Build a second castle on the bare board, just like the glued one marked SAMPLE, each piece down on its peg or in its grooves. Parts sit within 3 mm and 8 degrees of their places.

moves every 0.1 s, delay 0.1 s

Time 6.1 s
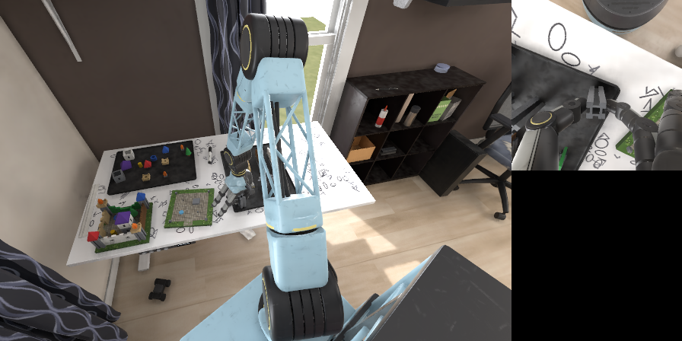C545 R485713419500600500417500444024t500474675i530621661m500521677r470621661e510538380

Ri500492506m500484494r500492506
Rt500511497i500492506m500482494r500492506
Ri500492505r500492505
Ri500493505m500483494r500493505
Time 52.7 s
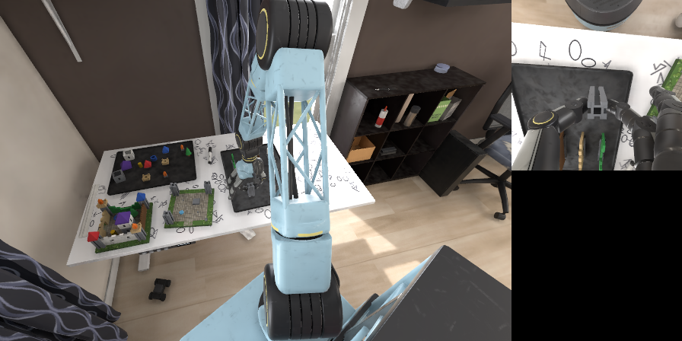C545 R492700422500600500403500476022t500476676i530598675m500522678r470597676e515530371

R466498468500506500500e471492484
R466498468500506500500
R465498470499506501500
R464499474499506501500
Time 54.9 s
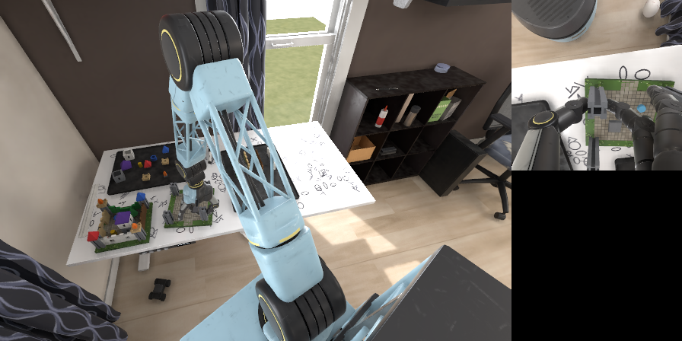C545 R446708399499600499400499495022t500476676i530595676m500522678r470595677e480534364

R501501501
R500503500
R500504500
R500504500
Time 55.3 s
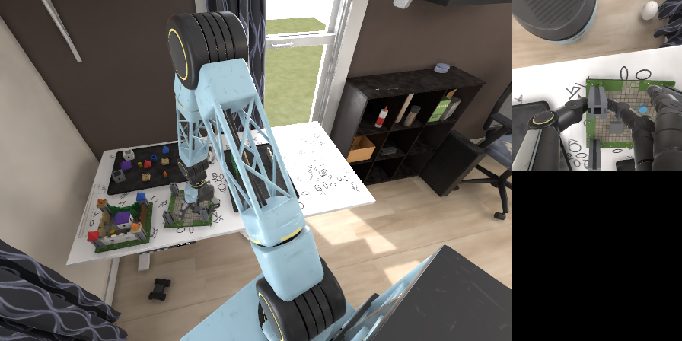C545 R447709399499600498400499495022t500476676i530595677m500522678r470595677e481535366

R500504500
R500504500
R500503500
R500502500
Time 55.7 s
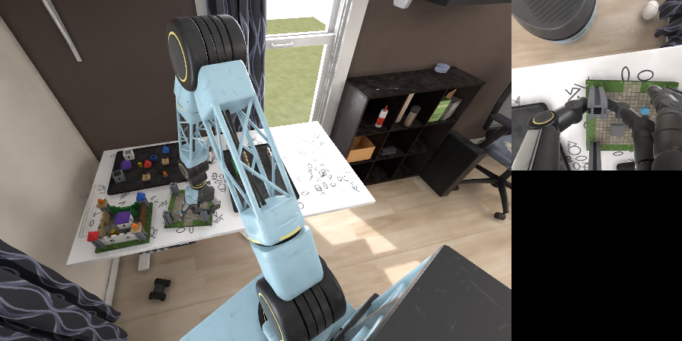C545 R446711399499600498400499495022t500476676i530595677m500522678r470595677e480536367

R500502500
R500502500
R500502500
hold
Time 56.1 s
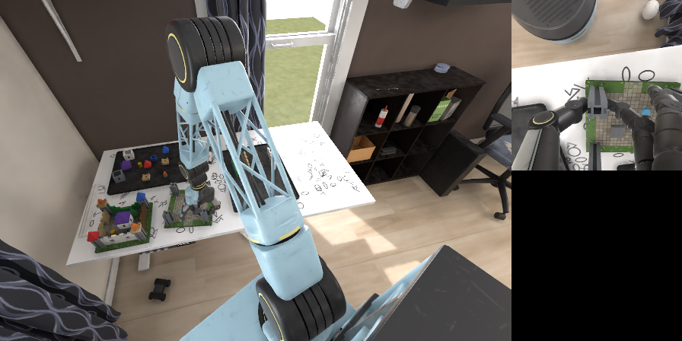C545 R446712399499600498400499495022t500476676i530595676m500522678r470595677e480537367

R500501500
R500501500
R500501500
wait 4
Rt500506498m500489497
Rt500499500m500499500
Rm500501500
hold
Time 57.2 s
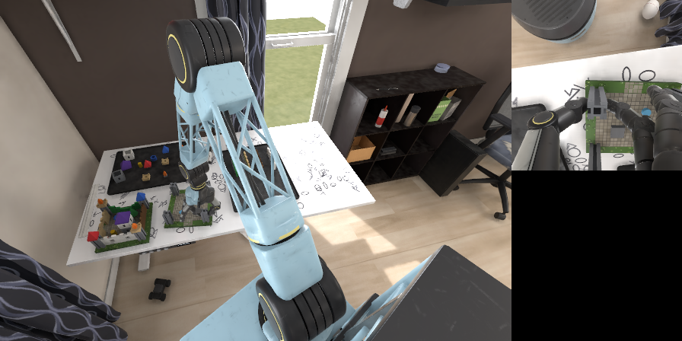C545 R446712399499600498400499495025t500474676i530595677m500523678r470595677e479537367

Rt500499500m500501500
R500501500
Rt500495500i500502499m500505500r500502499
Rt500490500i500516492m500510500r500515491
Ri500519489r500518489
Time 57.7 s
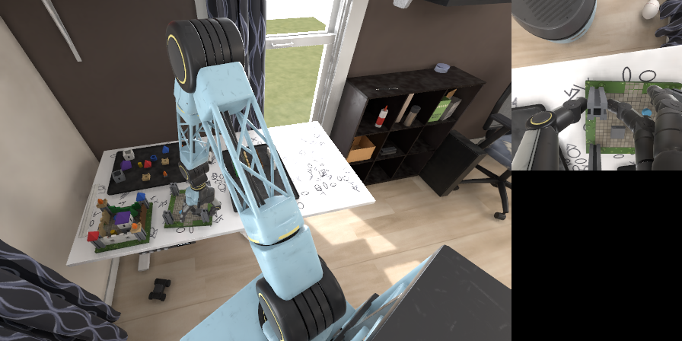C545 R446713399499600498400499495035t500470676i530599674m500528678r470599674e479537367

Rt500494500i500516490r500519488
Ri500513491m500502500r500516489
Ri500512491r500511491
R500498500r500507494
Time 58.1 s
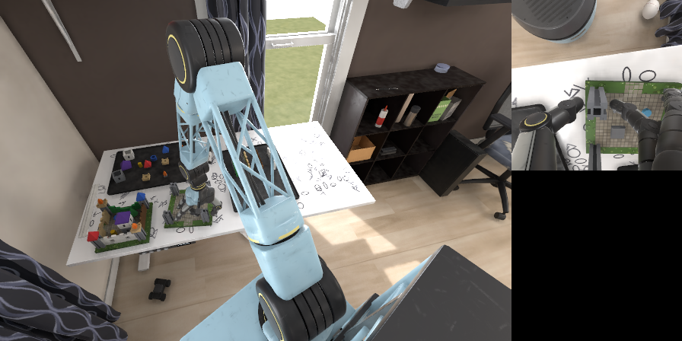C545 R446713399499600498400499495046t500464676i530620661m500534678r470621660e479537367

R500494500i500505496
R500489499
R500484499
R500482500
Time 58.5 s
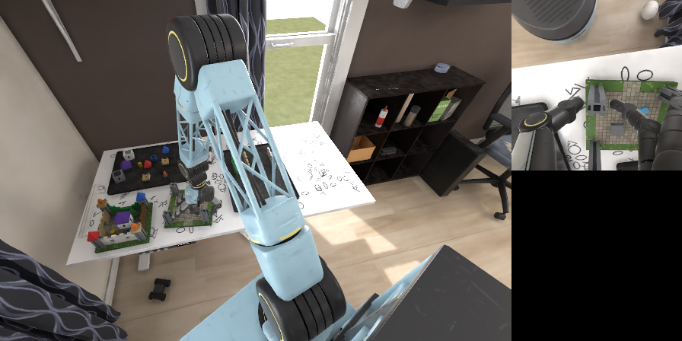C545 R446708399499600498400499495046t500464676i530623658m500534678r470624657e481534365

R500484500i500502498
R500489500
hold
R500499500
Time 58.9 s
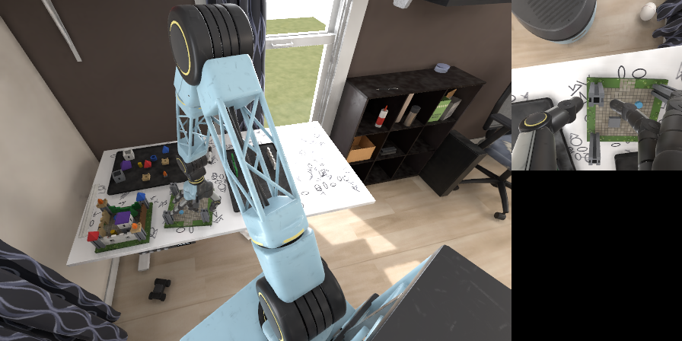C545 R446703399499600498400499495046t500464676i530623659m500534678r470624657e483531362

hold
Ri500503497
R500499500
R500496500e499495499
R500490500e499490500
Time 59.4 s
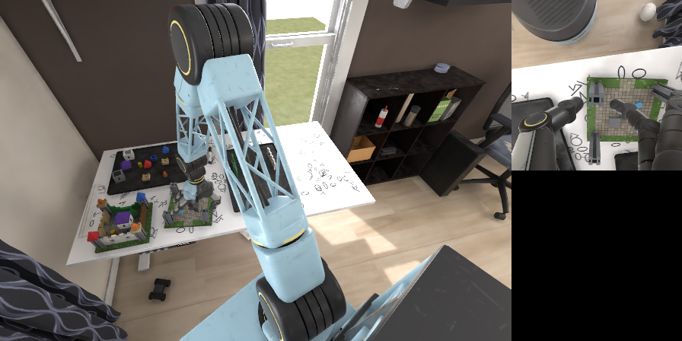C545 R446703399499600498400499495046t500464676i530623659m500534678r470624657e483530362

R500485500e499485500
R501482500e499482500
R500478500e501479499
R500474500e503476497
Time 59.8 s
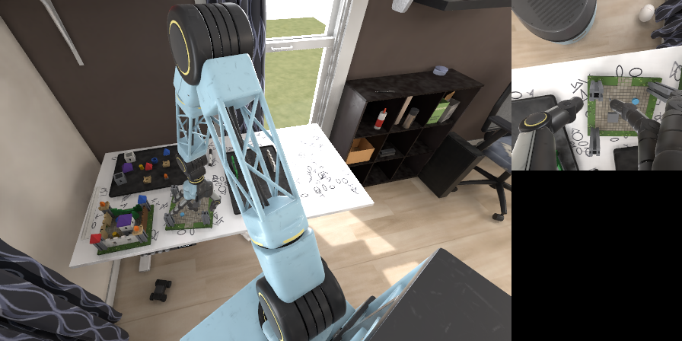C545 R447703399499600498400499495046t500464676i530622659m500534678r470624657e483529362

R500476500e502477498
R500479500e500479500
R500481500e499480501
R500480500e500479500
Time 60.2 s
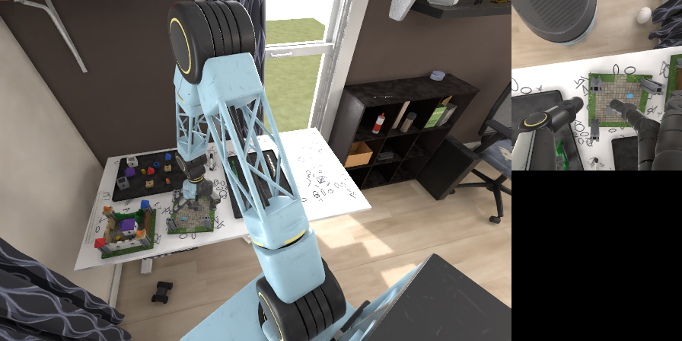C545 R446702399499600498400499495046t500464676i530622659m500534678r470624657e484529361

R500478500e500479499
R500479500e500479500
R500479500e500479501
R500479500e500479500
